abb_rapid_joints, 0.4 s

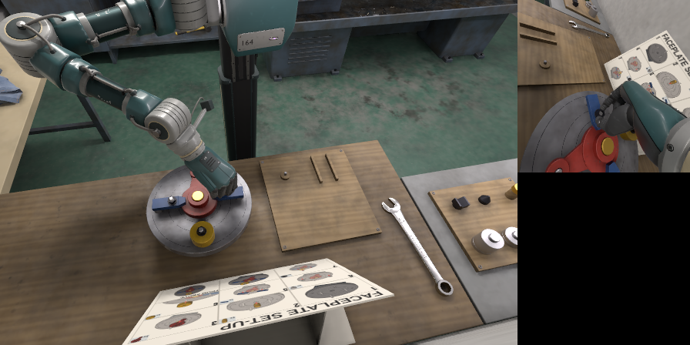R joints 94 76 -109 126 74 -41 13, 445 -185 111, -1 0 -100, 75 67 0, 5, tips 15 33 123, 16 61 125, 7 45 62, -10 42 56, -22 42 51. Torso joints 751. Base. Camera 840 -230 734, -55 19 -82, 30 95 2
MoveAbsJ [94.3,75.8,-109.0,125.5,74.3,-41.1,12.9], vmax, fine, tool0;
g_MoveTo 4.9;
Set_thumb [15.0,33.0,123.5];
Set_index [15.5,60.6,125.0];
Set_middle [6.8,45.1,62.3];
Set_ring [-10.1,42.4,56.2];
Set_little [-21.8,41.6,50.7];
Set_torso [750.6];
Set_base [0.0,0.0,0.0];

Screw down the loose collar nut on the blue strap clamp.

MoveAbsJ [90.4,70.9,-106.6,134.5,42.9,-62.4,70.9], vmax, fine, tool0;
g_MoveTo 0.0;
Set_thumb [16.4,41.7,121.3];
Set_index [17.3,50.4,121.6];
Set_middle [6.8,45.3,62.1];
Set_ring [-10.6,42.0,56.7];
Set_little [-21.5,41.7,50.4];
